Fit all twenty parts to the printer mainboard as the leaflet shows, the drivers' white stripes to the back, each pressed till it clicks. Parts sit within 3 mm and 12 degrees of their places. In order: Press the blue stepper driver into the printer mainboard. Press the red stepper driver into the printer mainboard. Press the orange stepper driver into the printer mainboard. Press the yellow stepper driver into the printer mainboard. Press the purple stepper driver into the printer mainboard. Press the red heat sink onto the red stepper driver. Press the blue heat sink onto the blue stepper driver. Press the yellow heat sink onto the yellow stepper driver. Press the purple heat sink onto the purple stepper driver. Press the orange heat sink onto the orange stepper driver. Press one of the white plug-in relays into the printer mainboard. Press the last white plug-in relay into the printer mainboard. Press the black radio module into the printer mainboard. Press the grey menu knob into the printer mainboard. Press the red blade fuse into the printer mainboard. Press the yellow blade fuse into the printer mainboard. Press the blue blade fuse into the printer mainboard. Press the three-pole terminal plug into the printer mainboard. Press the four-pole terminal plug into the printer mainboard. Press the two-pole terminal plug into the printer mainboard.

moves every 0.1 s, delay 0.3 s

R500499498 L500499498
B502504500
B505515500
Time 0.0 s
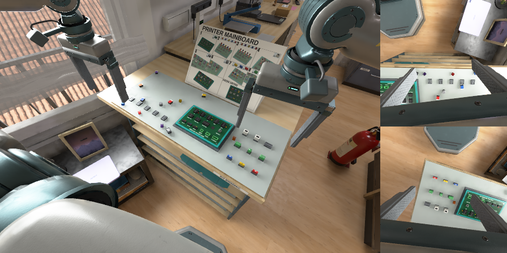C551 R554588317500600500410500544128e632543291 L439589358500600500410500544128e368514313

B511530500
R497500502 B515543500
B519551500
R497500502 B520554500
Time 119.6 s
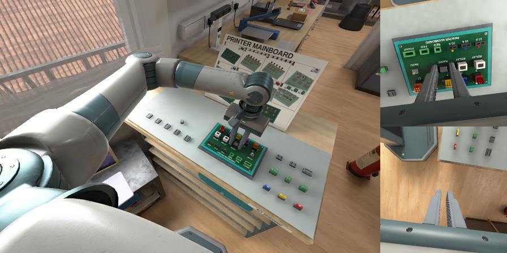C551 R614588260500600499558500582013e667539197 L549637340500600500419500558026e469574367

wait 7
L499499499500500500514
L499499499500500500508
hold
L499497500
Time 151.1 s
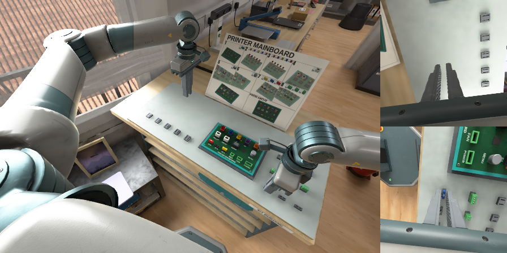C551 R570640299500600499557501582013e649565270 L502619393500600500441500419013e422558365

R500500499
R500496499
R500491499
R499481500
R496473502
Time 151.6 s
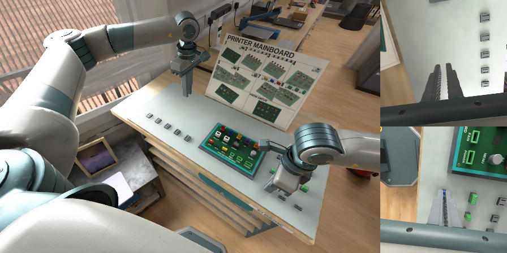C551 R571640299500600500557500582005e649565270 L502619393500600500441500419013e422558365

R488468511
R477469522e479477530
R464477535
R454486546
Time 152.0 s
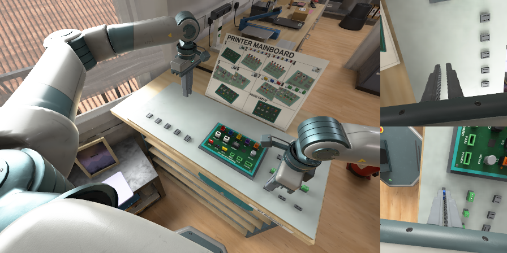C551 R570635300500600500558500582005e649562270 L502619393499600500441500419013e422558365

R448494552
R445497555
R445499555
R446500554
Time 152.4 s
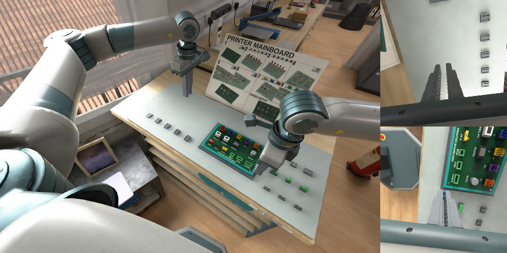C551 R559628311500600499557501582005e641556282 L502619393499600500441500419013e422558365

R452501548
R460504540
R473510527
R485515515e482509509
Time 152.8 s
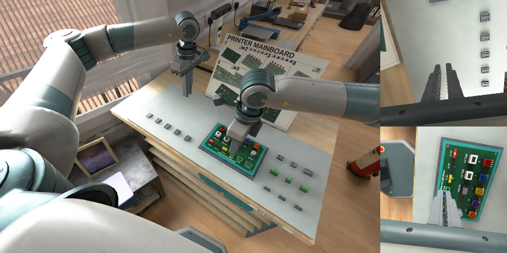C551 R544628327500600499557501582005e623557298 L502619393500600500441500419013e423558365

R494515505e493509503
R499512501e497506501
hold
hold
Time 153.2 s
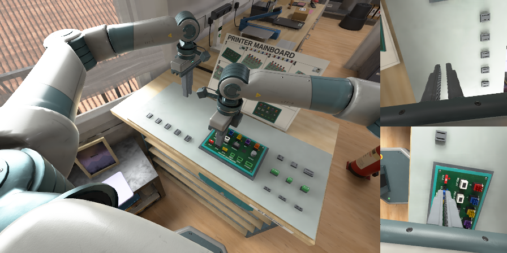C551 R533631338500600499558500582005e611559304 L502619393500600500441500419013e423558365

hold
hold
hold
R501500498500501500500
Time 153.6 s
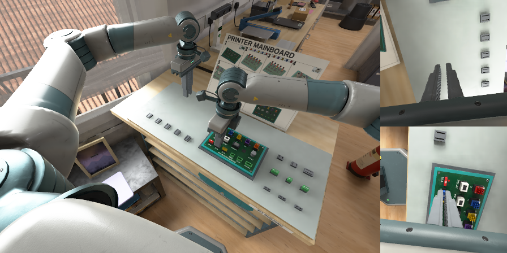C551 R532634338500600500557500582005e610560305 L502619393500600500441500419013e423558365

R501502498
R501504498
R501505498
R501505498
R500506498
R500509499
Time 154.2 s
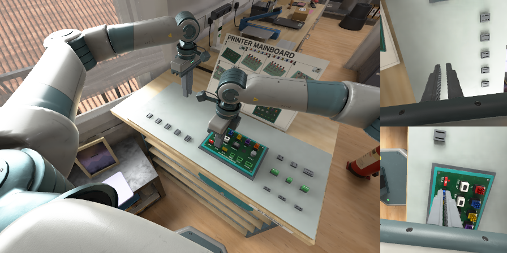C551 R533634338500600500558500581005e610560305 L502619393500600500441500419013e423558365

R500512499
hold
hold
R501504498
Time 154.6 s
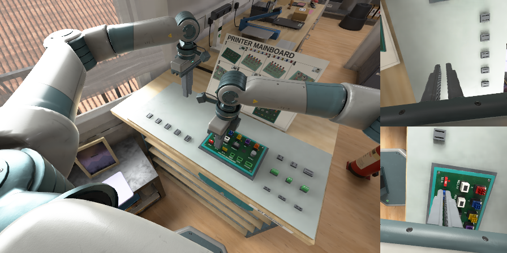C551 R533636338500600500558500581005e610561305 L502619393500600500441500419013e423558365

R501500498
hold
hold
hold
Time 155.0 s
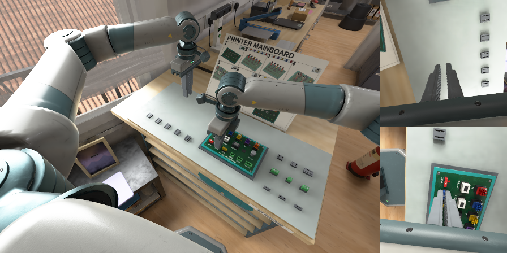C551 R533636338500600500558500581005e610562305 L502619393500600500441500419013e423558365

R500499498
hold
hold
hold
hold
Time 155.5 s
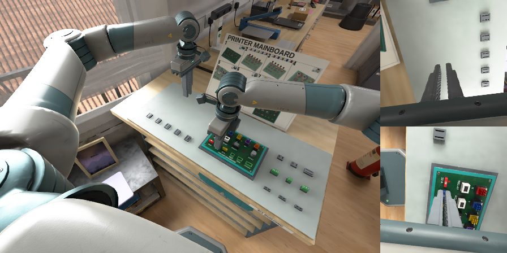C551 R533636338500600500558500581005e610562304 L502619393500600500441500419013e423558365

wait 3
R500499499500500500514
R500499499500500500508
R501499499
hold
hold
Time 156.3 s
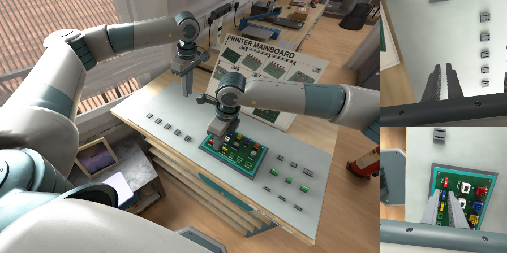C551 R532636338500600500558500581019e610562304 L502619393500600500441500419013e423558365

R501497499
R500494498
R504487496
R509480493
R523479486
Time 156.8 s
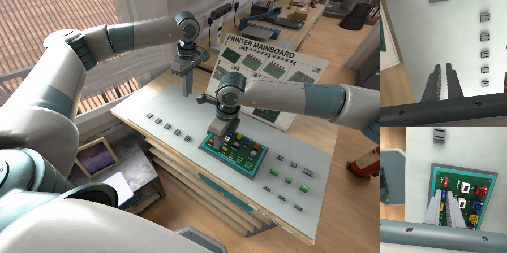C551 R533636338500600500558500581013e610562304 L502619393500600500441500419013e423558365

R538484478500500500506
R553491470
R562496464
R566498461
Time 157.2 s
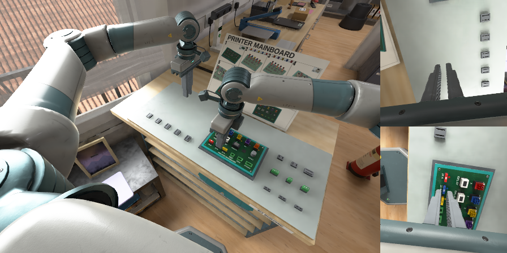C551 R535631336500600500558500581013e613559303 L502619393500600500441500419013e423558365

R567499460
R568499459499499500500
R568499459e554495438
R568499459
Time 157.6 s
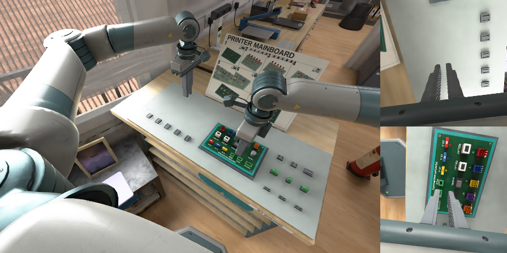C551 R553629326500600501558499581019e630557292 L502619393500600500441500419013e422558365

R568499459
R567501460
R564504462
R553509468
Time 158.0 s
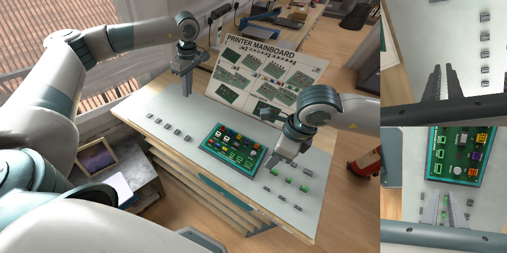C551 R575629314500600500558500582019e649556272 L502619393500600500441500419013e422558365

R539515476
R523516485
R511514493
R504508497
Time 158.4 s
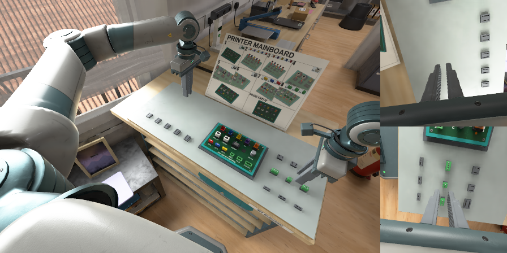C551 R595630303499600500557500582019e661556249 L502619393500600500441500419013e422558365

hold
R500501499
hold
hold
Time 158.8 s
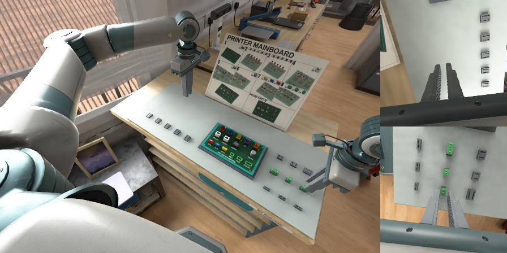C551 R601635299500600500557500582019e663559242 L502619393499600500441500419013e422558365

hold
hold
hold
R499499500
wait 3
R499504498e499500502
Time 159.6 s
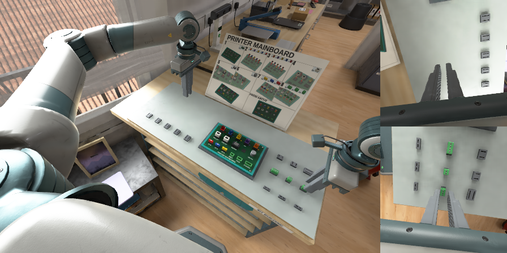C551 R601635299500600500557500582019e663559242 L502619393499600500441500419013e422558365

R498508497
R498512497
R498513498
R499510499
R500506499500500500481
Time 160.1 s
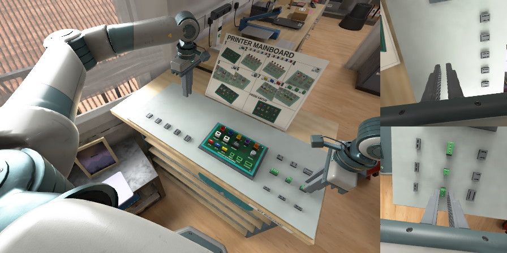C551 R601636299500600500558500582019e663559242 L502619393499600500441500419013e422558365

R500502499
hold
hold
R500499499
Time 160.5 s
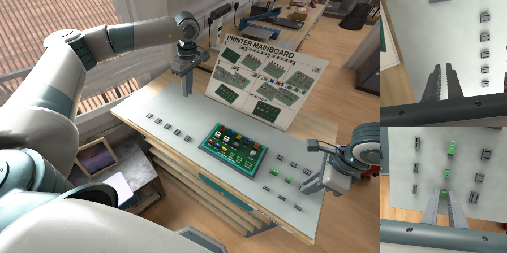C551 R601640299500600500557500582019e663561243 L502619393499600500441500419013e422558365

R500495499
R499489500
R495479501
R489471505
R474468513
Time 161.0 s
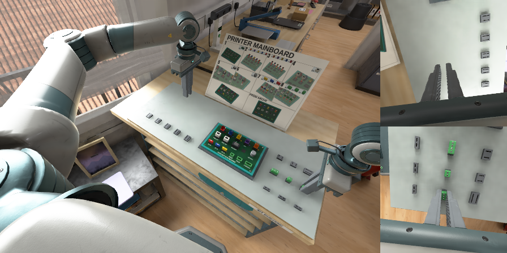C551 R601640299500600499557501582011e663561242 L502619393499600500441500419013e422558365

R458471521e481484550
R442479529
R433488534
R428495537
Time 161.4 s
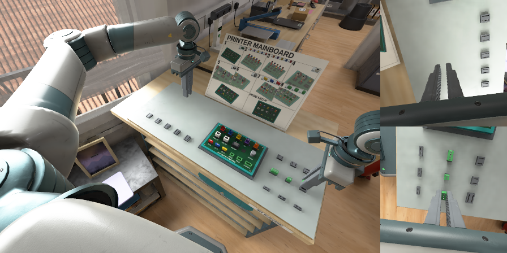C551 R598633300500600500558500582011e662558246 L502619393499600500441500419013e422558365

R427498537
R428501536e446504567
R432503533e446503559
R445509527e454507545
